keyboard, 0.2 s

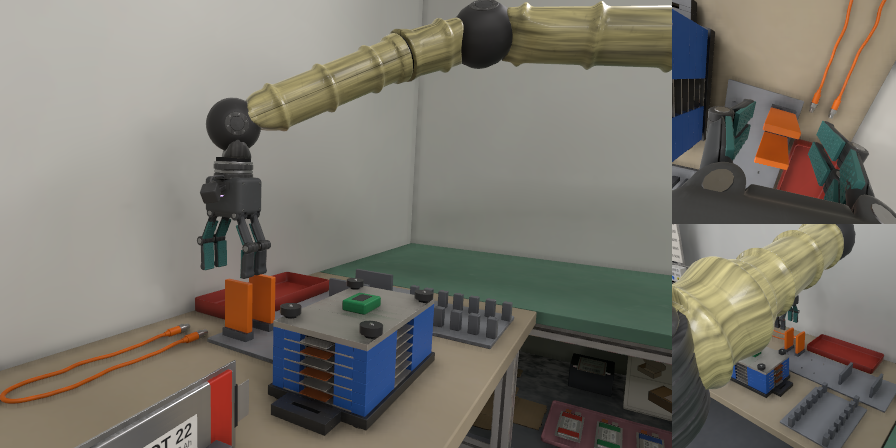R -168 170 751, 0 100 0, -84 0 54, 80. Base. Camera 1130, 0 13 99, 100 -3 0

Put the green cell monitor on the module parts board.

> d17 r11 s8
